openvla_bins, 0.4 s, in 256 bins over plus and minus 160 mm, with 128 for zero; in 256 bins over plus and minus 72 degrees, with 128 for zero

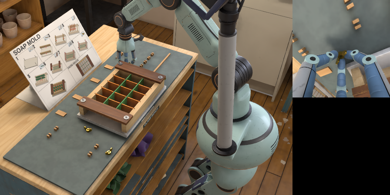R -98 -168 1889, 0 75 66, 7 66 -75, 13, tips 0 -17 147, 14 8 147, -9 6 147. Base. Camera 1168, 1 -75 -66

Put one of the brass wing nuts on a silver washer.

128 114 116 128 128 128 0 128 131 127 124 125 126 130 126 126 128 128 128
